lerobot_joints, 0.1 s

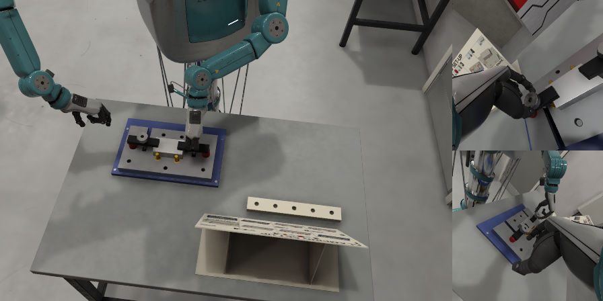R joints 38 103 -87 105 149 -38 -113, 211 -458 182, 0 0 -100, 40 92 0, 41, tips 15 8 124, 15 85 125, 6 43 74. L joints 43 -15 -88 66 8 -66 65, 357 -196 105, 0 0 -100, -90 44 0, 15, tips 3 -24 124, 27 -62 125, 6 -45 77. Torso joints 518. Base. Camera 1033 -456 1180, -47 27 -84, 44 90 4
{"right_j1.pos": 37.6, "right_j2.pos": 102.9, "right_j3.pos": -86.8, "right_j4.pos": 104.8, "right_j5.pos": 149.3, "right_j6.pos": -38.2, "right_j7.pos": -112.6, "right_grip.pos": 43, "right_thumb_x.pos": 15.2, "right_thumb_y.pos": 8.4, "right_thumb_z.pos": 124.2, "right_index_x.pos": 15.1, "right_index_y.pos": 85.2, "right_index_z.pos": 125.0, "right_middle_x.pos": 5.9, "right_middle_y.pos": 43.4, "right_middle_z.pos": 74.0, "left_j1.pos": 42.6, "left_j2.pos": -15.1, "left_j3.pos": -87.8, "left_j4.pos": 66.1, "left_j5.pos": 7.6, "left_j6.pos": -66.1, "left_j7.pos": 65.3, "left_grip.pos": 15, "left_thumb_x.pos": 3.1, "left_thumb_y.pos": -23.8, "left_thumb_z.pos": 123.9, "left_index_x.pos": 26.6, "left_index_y.pos": -61.9, "left_index_z.pos": 125.3, "left_middle_x.pos": 6.2, "left_middle_y.pos": -45.2, "left_middle_z.pos": 77.3, "t1.pos": 518.4, "forward.pos": 0.0, "left.pos": 0.0, "turn_left.pos": 0.0}

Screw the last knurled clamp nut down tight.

{"right_j1.pos": 37.6, "right_j2.pos": 102.9, "right_j3.pos": -86.8, "right_j4.pos": 104.8, "right_j5.pos": 149.2, "right_j6.pos": -38.2, "right_j7.pos": -112.6, "right_grip.pos": 43, "right_thumb_x.pos": 14.8, "right_thumb_y.pos": 8.8, "right_thumb_z.pos": 124.2, "right_index_x.pos": 15.1, "right_index_y.pos": 85.4, "right_index_z.pos": 125.0, "right_middle_x.pos": 5.8, "right_middle_y.pos": 43.5, "right_middle_z.pos": 73.9, "left_j1.pos": 42.6, "left_j2.pos": -15.0, "left_j3.pos": -87.8, "left_j4.pos": 66.1, "left_j5.pos": 7.7, "left_j6.pos": -66.0, "left_j7.pos": 65.2, "left_grip.pos": 0, "left_thumb_x.pos": 5.1, "left_thumb_y.pos": -42.8, "left_thumb_z.pos": 121.9, "left_index_x.pos": 23.6, "left_index_y.pos": -44.9, "left_index_z.pos": 120.3, "left_middle_x.pos": 6.2, "left_middle_y.pos": -45.2, "left_middle_z.pos": 77.3, "t1.pos": 518.4, "forward.pos": 0.0, "left.pos": 0.0, "turn_left.pos": 0.0}
